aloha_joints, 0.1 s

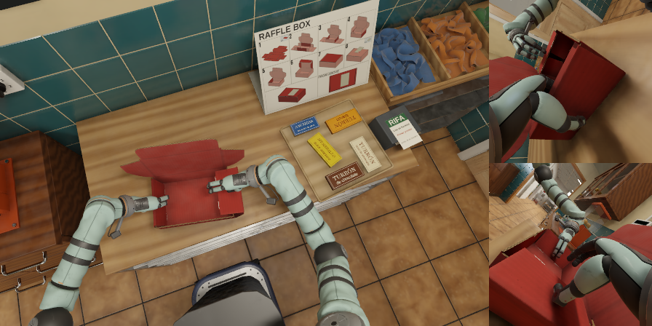R joints 25 24 -6 96 110 -89 -31, 464 -112 97, 11 48 -87, 19 85 49, 48, tips 14 12 100, 18 73 105, 3 72 106. L joints 46 38 -44 80 111 -68 -58, 510 93 31, 25 -18 -95, 17 98 -14, 23, tips 13 -22 105, 18 -57 106, 3 -57 105. Torso joints 309. Base. Camera 256 -112 1010, 28 -10 -95, -33 -94 1
[0.803, 0.655, -0.768, 1.391, 1.940, -1.187, -1.016, 0.29, 0.013, -0.022, 0.105, 0.018, -0.057, 0.106, 0.003, -0.057, 0.105, 0.428, 0.413, -0.112, 1.673, 1.916, -1.558, -0.534, 0.59, 0.014, 0.012, 0.100, 0.018, 0.073, 0.105, 0.003, 0.072, 0.106, 0.309, 0.000, 0.000, 0.000]

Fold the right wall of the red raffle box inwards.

[0.805, 0.652, -0.767, 1.383, 1.945, -1.190, -1.022, 0.27, 0.013, -0.022, 0.105, 0.018, -0.054, 0.105, 0.003, -0.056, 0.105, 0.414, 0.392, -0.106, 1.645, 1.914, -1.553, -0.579, 0.86, 0.016, -0.010, 0.100, 0.017, 0.073, 0.104, 0.003, 0.072, 0.106, 0.308, 0.000, 0.000, 0.000]
